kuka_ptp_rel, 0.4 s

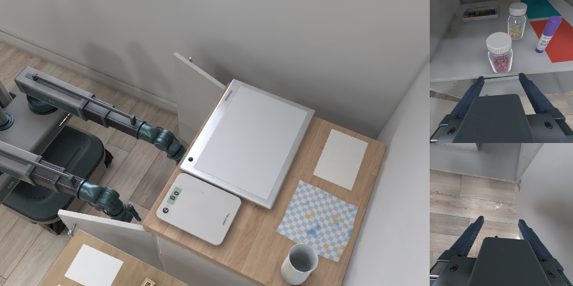R joints -4 78 64 0 -74 1, 655 -129 352, 27 1 -96, 5 -100 0, 80. L joints 0 76 120 0 -40 0, 829 172 428, 77 0 -64, 0 -100 0, 80. Torso joints 93. Camera 1172 -545 1997, -21 48 -85, 90 44 3

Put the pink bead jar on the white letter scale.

L: PTP_REL {A1 -0.27, A2 23.3, A3 22.6, A4 -0.32, A5 0.07, A6 0.42}
